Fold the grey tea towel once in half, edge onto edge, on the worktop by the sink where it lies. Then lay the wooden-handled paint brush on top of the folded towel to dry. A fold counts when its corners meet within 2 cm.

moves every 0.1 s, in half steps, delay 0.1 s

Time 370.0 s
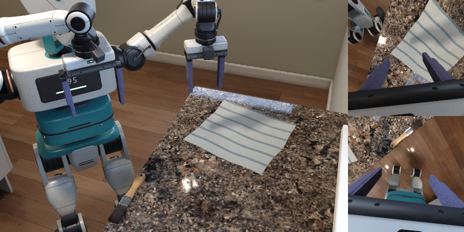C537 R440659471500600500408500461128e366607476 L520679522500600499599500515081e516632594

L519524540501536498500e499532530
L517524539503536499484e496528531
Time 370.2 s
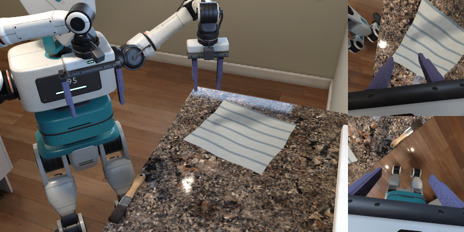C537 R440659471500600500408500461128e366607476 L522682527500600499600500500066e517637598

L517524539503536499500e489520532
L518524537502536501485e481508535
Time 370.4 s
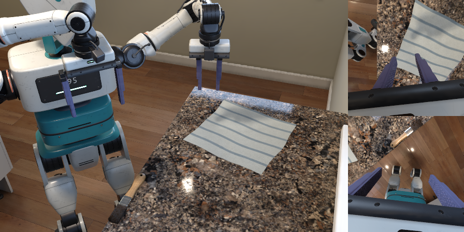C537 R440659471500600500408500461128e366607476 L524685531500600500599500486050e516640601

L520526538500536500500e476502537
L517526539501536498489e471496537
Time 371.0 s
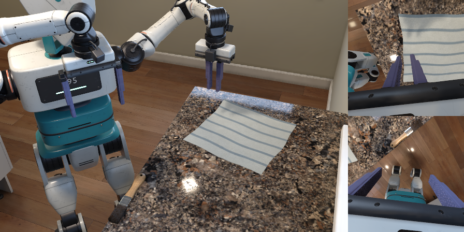C537 R440659471500600500408500461128e366607476 L529694543500600500585500448024e508642613

L517528535501536498500
L517528535503536499500
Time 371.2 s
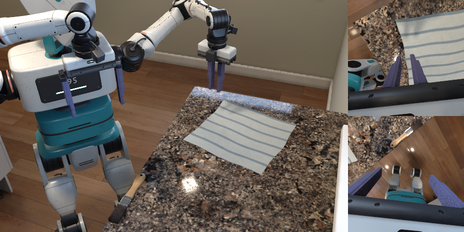C537 R440659471500600500408500461128e366607476 L531697547500600499577500437024e506644616

L517530535503536499500
L517532535500536500500
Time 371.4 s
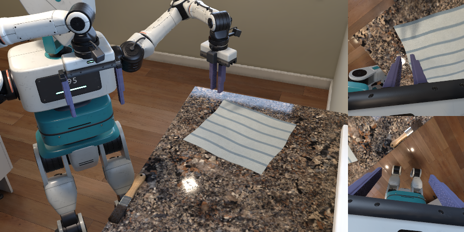C537 R440659471500600500408500461128e366607476 L533700551500600500568500427024e504645619

L514532535500536500500
L517530535501536498500
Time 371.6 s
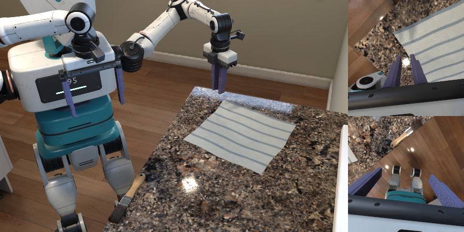C537 R440659471500600500408500461128e366607476 L535704555499600500557500418024e502646621

L515532534501536498500
L516534532500536500500
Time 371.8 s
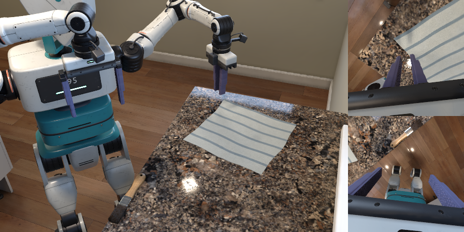C537 R440659471500600500408500461128e366607476 L537707559500600500545500411024e500647623

L516534532500536500500
L516534532501536498500
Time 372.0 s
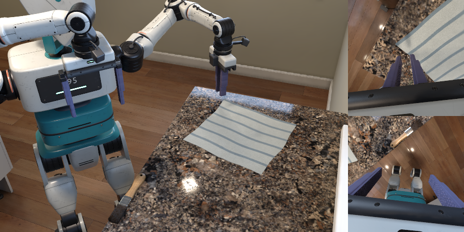C537 R440659471500600500408500461128e366607476 L538711562500600500532500405024e498648625

L510524525501526498500
L504510511500512500500
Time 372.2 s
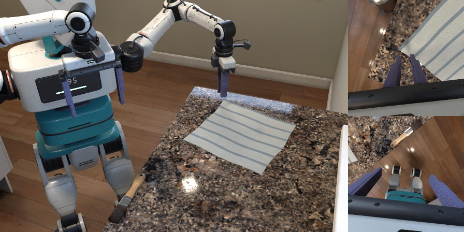C537 R440659471500600500408500461128e366607476 L540715566500600500520500402024e496649626

hold
hold
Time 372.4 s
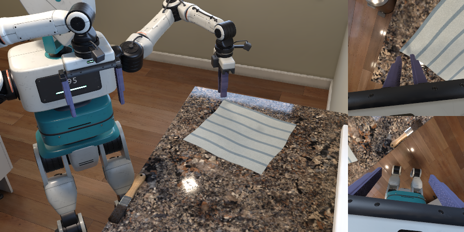C537 R440659471500600500408500461128e366607476 L540715566500600500517500401024e495650627

L512516503
L522532506
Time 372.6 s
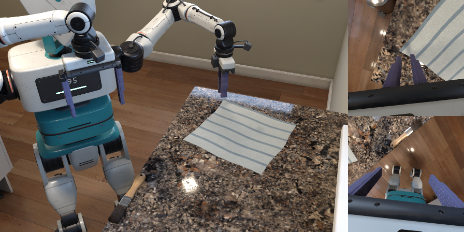C537 R440659471500600500408500461128e366607476 L540715566500600500517500401024e495650627

L521536503
L513534502
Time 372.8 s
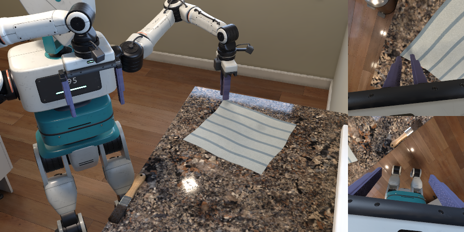C537 R440659471500600500408500461128e366607476 L543720567500600500517500401024e496650626

L505530503
L500526500
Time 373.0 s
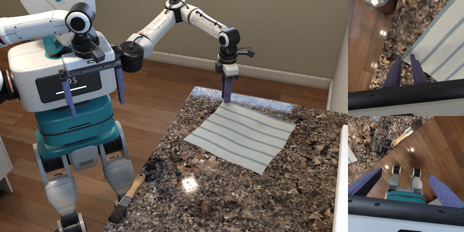C537 R440659471500600500408500461128e366607476 L544723567500600500517500402024e497651626

hold
L499514497500500500492
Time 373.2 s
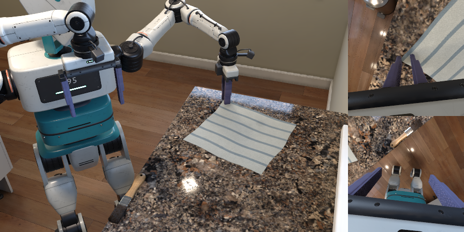C537 R440659471500600500408500461128e366607476 L544724567500600500517500402023e497651626

L500514496
L502514492500500500490
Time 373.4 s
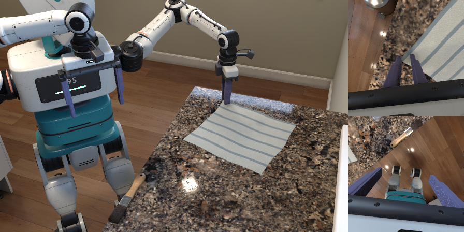C537 R440659471500600500408500461128e366607476 L544724567501600500518500402023e497651626

L501514489
L502514492501500503493
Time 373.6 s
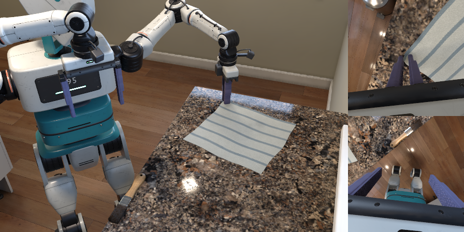C537 R440659471500600500408500461128e366607476 L544724566501600500518500402013e498651626

L501514489501500503493
L502514492
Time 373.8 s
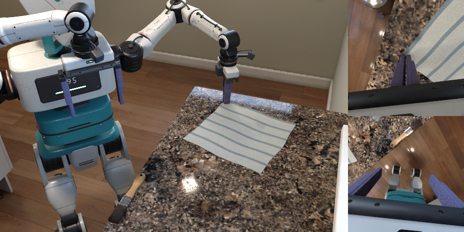C537 R440659471500600500408500461128e366607476 L544724565500600500518500402003e499651625

L502514492500500500495
hold
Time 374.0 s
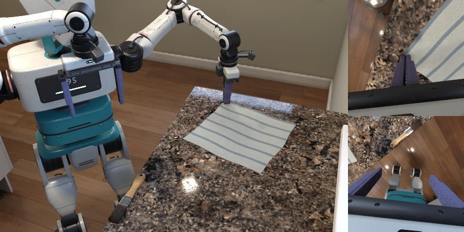C537 R440659471500600500408500461128e366607476 L544724565500600500518500402002e499651625

hold
hold
L505482471500518500500
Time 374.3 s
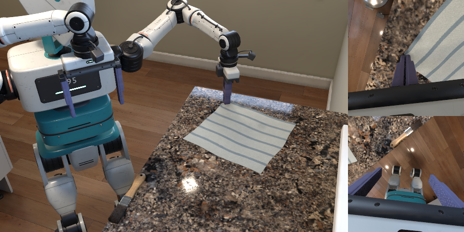C537 R440659471500600500408500461128e366607476 L544724565500600500518500402001e500651624

L509452444500534500500
L509440434500538500500
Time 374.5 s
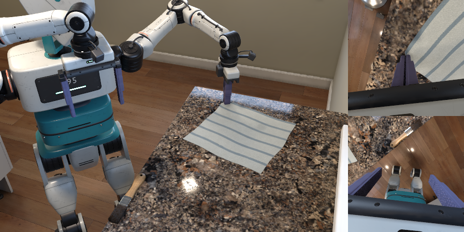C537 R440659471500600500408500461128e366607476 L545723562500600500512500401001e501651623

L506444432500536500500
L506458426500536500500
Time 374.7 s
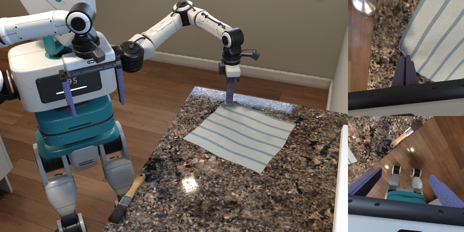C537 R440659471500600500408500461128e367607476 L546716555500600500498500400001e506653619

L506472421500536500500
L504478418500534500500
